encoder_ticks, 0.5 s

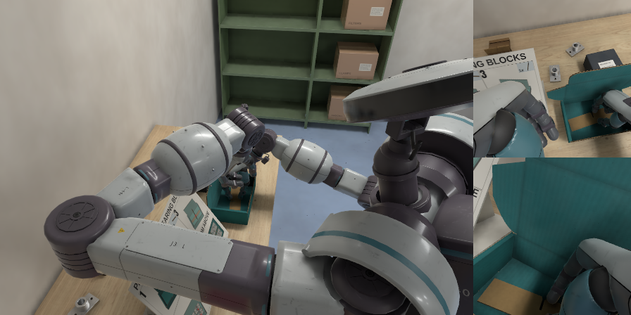R joints 36 33 -11 100 60 -77 -13, 663 -240 27, -16 22 -96, 83 57 -1, 8, tips 21 37 153, 24 76 155, 9 54 85. L joints 109 27 -88 124 75 -87 146, 523 -120 282, -19 -54 -82, -68 -52 51, 28, tips 21 -34 153, 29 -83 154, 5 -82 155. Torso joints 501. Base. Camera 8 563 1018, 49 -62 -61, -79 -62 -1
2455,2419,1925,3188,2732,1175,1903,8,21,37,153,24,76,155,9,54,85,3293,2353,1043,3463,2897,1062,3704,28,21,-34,153,29,-83,154,5,-82,155,501,0,0,2048

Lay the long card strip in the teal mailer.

2466,2428,1930,3211,2740,1153,1924,0,21,44,152,25,69,153,9,55,81,3283,2287,1029,3358,2879,1082,3669,28,21,-34,154,30,-83,155,5,-83,155,501,0,0,2048
